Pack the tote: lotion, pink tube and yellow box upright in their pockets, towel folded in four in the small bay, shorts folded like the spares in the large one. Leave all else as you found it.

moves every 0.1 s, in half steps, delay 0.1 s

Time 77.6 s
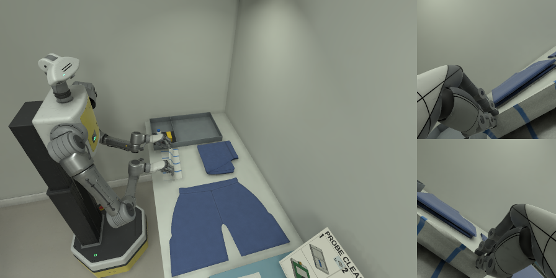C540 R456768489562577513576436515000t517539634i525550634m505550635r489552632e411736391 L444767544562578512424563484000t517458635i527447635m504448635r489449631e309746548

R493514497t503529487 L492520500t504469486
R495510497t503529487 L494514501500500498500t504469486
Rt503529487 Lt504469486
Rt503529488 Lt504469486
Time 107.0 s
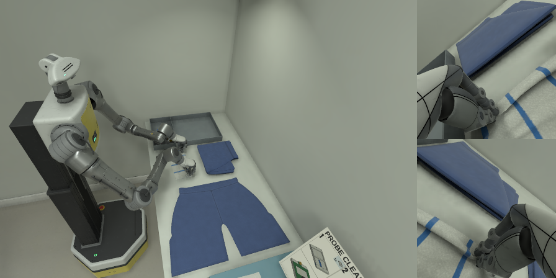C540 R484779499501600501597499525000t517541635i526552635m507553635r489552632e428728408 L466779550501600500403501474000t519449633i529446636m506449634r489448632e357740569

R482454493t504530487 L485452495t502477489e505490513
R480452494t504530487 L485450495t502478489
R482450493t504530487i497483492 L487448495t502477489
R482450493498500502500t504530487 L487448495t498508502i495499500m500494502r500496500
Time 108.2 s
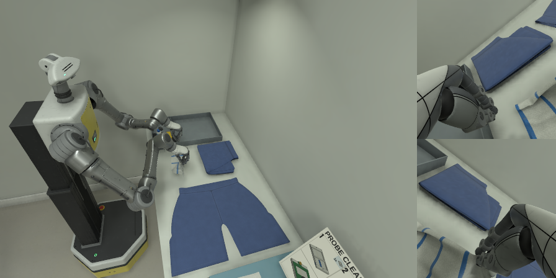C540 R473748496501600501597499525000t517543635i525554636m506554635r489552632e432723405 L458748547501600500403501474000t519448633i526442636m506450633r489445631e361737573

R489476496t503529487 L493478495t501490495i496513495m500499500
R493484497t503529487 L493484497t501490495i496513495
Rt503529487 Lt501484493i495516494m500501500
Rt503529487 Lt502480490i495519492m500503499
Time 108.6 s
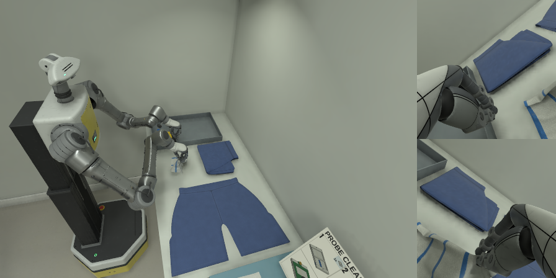C540 R471743495500600501597500525000t517543635i525554636m506554635r489552632e433723406 L456743547500600500403501474000t519448632i526441637m506450632r489445631e362736574

Rt503529487 Lt501483492i496517493m500502500
Rt503529487 Lt501489496i499515495m500499501
Rt503529487 Lt501490496
Rt503529487 Lt500495498i498511496m500497501
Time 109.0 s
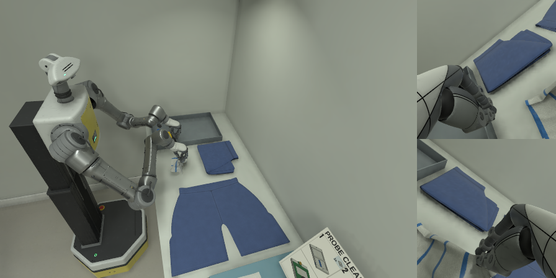C540 R471743495500600500597500525000t517543635i525554636m506554635r489552632e433723406 L456743547500600500403500474000t519448632i525441637m506451633r489445631e363736574

R498498498t503529487 Lt499500499i498507497m501496501
Rt503529487 Lt500498499i497508497m501497501
Rt503529487 Lt501486494i496514494m500501500
Rt503529487 Lt502479491i495518493m500503499
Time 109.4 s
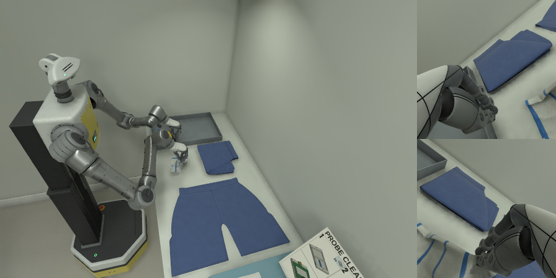C540 R471743495500600500597500525000t517543635i525554636m506554635r489552632e433723406 L456743547500600500403500474000t519449633i526442637m506450633r489445631e363736574

Rt503529487 Lt501484493i496516493m500501499
Rt503529487 Lt500493497i497512495m500499500
Rt503529487 Lt500497498i497510496m500497501
Rt503529487 L499502496t500491496i496512495m500499500
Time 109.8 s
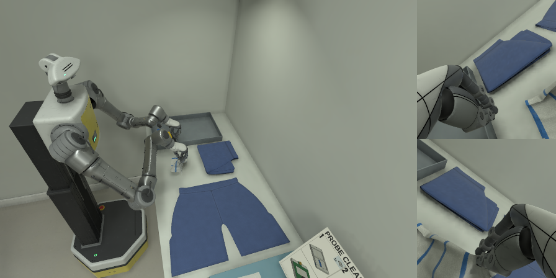C540 R471743495500600500597500525000t517543635i525554636m506554635r489552632e433723406 L456743547500600500403500474000t519448632i527441636m506450633r489445631e363736574

Rt503529487 L501512494500502500500t501483492i495517493m500502499
Rt503529487 L502524489500504502500t502478490i495520492m500503499
Rt503529487 L505534485500504502500t502480490i496519492e494502499
Rt503529487 L507544482500506500500t501488495i497516494m500500501e491504496
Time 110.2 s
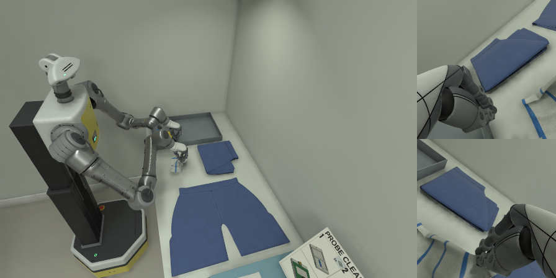C540 R471743495500600500597500525000t517543635i525554636m506554635r489552632e433723406 L457747545499600501403499476000t519447632i525440637m506451633r489445631e362736573

Rt503529487 L508552478500506500500t500495498i497511496m500498501e490508490
Rt503529487 L509556474498508500500t500496499e491512487
Rt503529487 L511556473498508500500t500497499i497510497m500498501e493510487
Rt503529487 L511554473500508498500t500494497i497511496
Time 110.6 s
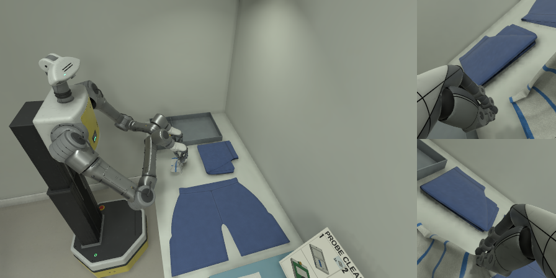C540 R471743495500600500597500525000t517543635i525554636m506554635r489552632e433723406 L459759541498600500402498481000t519448633i527441637m506450633r489445631e360738571

Rt503529487 L514550469500508498500t500497499i497509497m500498501
Rt503529487 L517548466500508500500t500497499
Rt503529487 L519546465500508500500t500492497i497511496m500499500
Rt503529487 L518544468500508498500t500495498i497510496m500498501
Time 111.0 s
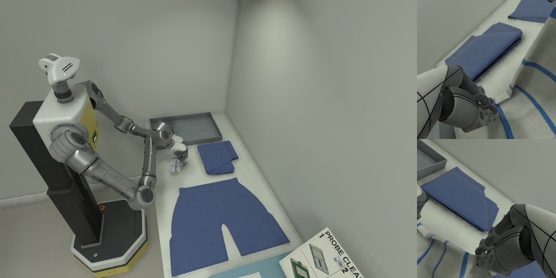C540 R471743495500600500597500525000t517543635i525554636m506554635r489552632e433723406 L463771533498600500401498487000t519448633i526441637m506450633r489445631e361740566

Rt503529487 L511540475500506498500t500494498
Rt503529487 L505536485t500493497i497511496m500499501
Rt503529487 L502528491t500492496i497512495
Rt503529487 L501520496t500492497i497512496
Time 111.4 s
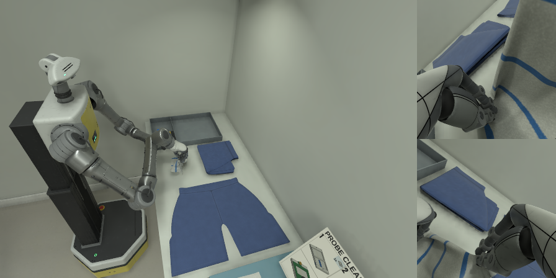C540 R471743495500600500597500525000t517543635i525554636m506554635r489552632e433723406 L465779530498600500401498490000t519448633i527441637m506450633r489445631e362741564

Rt503529487 Lt503475489i494522491m500506498r500504500
Rt503529487 Lt503475489
Rt503529487 Lt503475489
Rt503529487 Lt502476488
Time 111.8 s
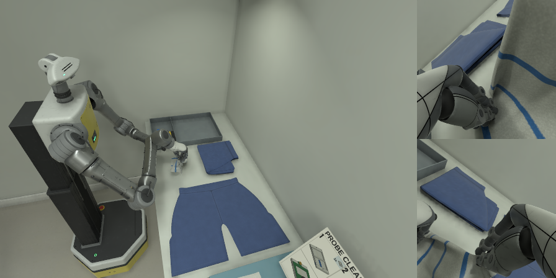C540 R471743495500600500597500525000t517543635i525554636m506554635r489552632e433723406 L466780529499600500401499490000t519447633i527442637m506452633r489448631e361741563

Rt503529487 Lt503475488
Rt503529487 Lt503476488
Rt503529487 Lt503476488
Rt503529487 Lt503476488
Rt503529487 Lt503476488
Rt503529487 Lt503476488
Rt503529487 Lt503476488
Rt503529487 Lt503476488
Rt503529487 Lt503476488
Rt503529487 Lt503476488
Rt503529487 Lt503476488
Rt503529487 Lt503476488
Rt503529487 Lt503476488
Rt503529487 Lt503476488
Rt503529487 Lt503476488
Rt503529487 Lt503476488
Rt503529487 Lt503476488
Rt503529487 Lt503476488
Rt503529487 Lt503476488
Rt503529487 Lt503476488
Rt503529487 Lt503476488
Rt503529487 Lt503476488
Rt503529487 Lt503476488
Rt503529487 Lt503476488
Rt503529487 Lt503476488
Rt503529487 Lt503476488
Rt503529487 Lt503476488
Rt503529487 Lt502476488i494519492
Rt503529487 L500506500500500502500t500488494i496512495m500495500r500493501
Rt503529487 L504506499t496515501i499493500m501483503r500482502
Rt503529487 L506506501t494533501i501477499m501470503r500471502
Rt503529487 L509506502t494534501i499475499m501468503r500474499
